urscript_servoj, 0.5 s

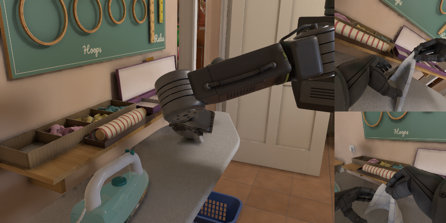R joints 50 50 -63 113 50 -34 64, 527 -59 1077, 3 67 -74, 97 17 20, 0, tips 14 38 102, 16 50 105, 3 49 105, -10 44 102, -24 45 92. L joints 73 37 -116 111 151 44 8, 500 -17 1007, 21 -91 -36, -97 -25 5, 63, tips 13 -2 105, 18 -77 105, 3 -77 105, -11 -77 103, -23 -79 90. Torso joints 836. Base. Camera 37 911 1366, 48 -82 -30, -87 -50 0
servoj([0.8775, 0.8751, -1.0957, 1.9772, 0.8795, -0.6006, 1.1208]) # right
rq_move(255) # right
set_thumb([0.014, 0.038, 0.102]) # right
set_index([0.016, 0.050, 0.105]) # right
set_middle([0.003, 0.049, 0.105]) # right
set_ring([-0.010, 0.044, 0.102]) # right
set_little([-0.024, 0.045, 0.092]) # right
servoj([1.2741, 0.6414, -2.0202, 1.9433, 2.6434, 0.7694, 0.1477]) # left
rq_move(56) # left
set_thumb([0.013, -0.002, 0.105]) # left
set_index([0.018, -0.077, 0.105]) # left
set_middle([0.003, -0.077, 0.105]) # left
set_ring([-0.011, -0.077, 0.103]) # left
set_little([-0.023, -0.079, 0.090]) # left
set_torso([0.836])
set_base([0.000, 0.000, 0.0000])

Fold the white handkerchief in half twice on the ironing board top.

servoj([0.8784, 0.8756, -1.0957, 1.9771, 0.8818, -0.6004, 1.1199]) # right
set_thumb([0.015, 0.051, 0.096]) # right
set_index([0.017, 0.039, 0.101]) # right
set_middle([0.004, 0.045, 0.103]) # right
servoj([1.2803, 0.5897, -2.0284, 1.9033, 2.6586, 0.7807, 0.1608]) # left
rq_move(61) # left
set_index([0.018, -0.075, 0.105]) # left
set_middle([0.003, -0.075, 0.105]) # left
set_ring([-0.011, -0.076, 0.103]) # left
set_little([-0.023, -0.077, 0.091]) # left
